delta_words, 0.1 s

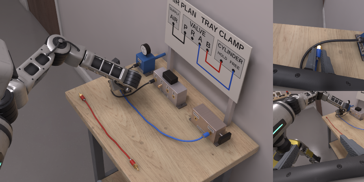R -138 745 435, -27 44 86, 95 -5 32, 110. L -77 1061 1134, -28 71 65, 92 0 39, 13. Base. Camera 1079, 0 70 72, 100 0 0

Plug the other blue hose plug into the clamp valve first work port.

R away 1 L right 3 up 27 near 2 cw 4 close 13
